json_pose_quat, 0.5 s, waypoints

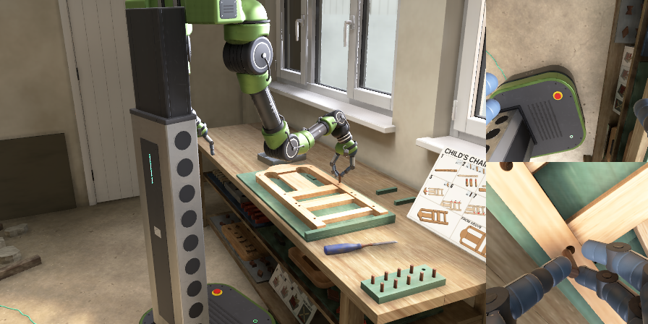R 607 -181 83, -12 9 -99, -68 72 15, 4, tips 0 -5 143, 12 20 147, -12 12 146. L 276 401 114, -1 0 -100, 94 -35 -1, 111, tips 0 65 146, 12 -63 147, -12 -63 147. Base. Camera -853 -1361 774, 59 74 -32, 78 -63 -3
{"right": {"position": [0.607, -0.181, 0.083], "rotation": [0.040, 0.368, -0.927, -0.064], "gripper": 0.004, "thumb": [0.000, -0.005, 0.143], "index": [0.012, 0.020, 0.147], "middle": [-0.012, 0.012, 0.146]}, "left": {"position": [0.276, 0.401, 0.114], "rotation": [0.003, -0.823, -0.569, 0.001], "gripper": 0.111, "thumb": [0.000, 0.065, 0.146], "index": [0.012, -0.063, 0.147], "middle": [-0.012, -0.063, 0.147]}, "base": [0.000, 0.000, 0.000]}

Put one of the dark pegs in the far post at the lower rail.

{"right": {"position": [0.605, -0.175, 0.079], "gripper": 0.000, "thumb": [0.000, 0.000, 0.141], "middle": [-0.012, 0.004, 0.143]}}
